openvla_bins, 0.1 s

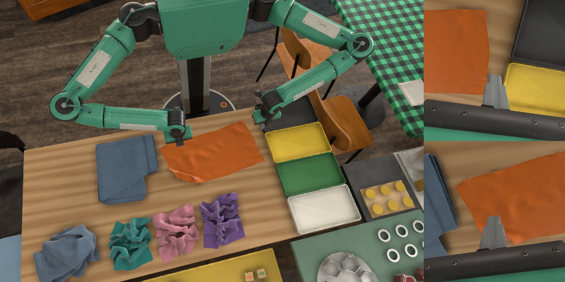R -141 13 1264, -3 41 91, 97 -20 13, 0. L 228 -69 1312, -4 41 91, 97 -21 14, 0. Base. Camera 1293, 3 -41 -91

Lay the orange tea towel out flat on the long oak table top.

129 128 128 128 128 128 0 129 129 128 128 127 128 0 119 124 128
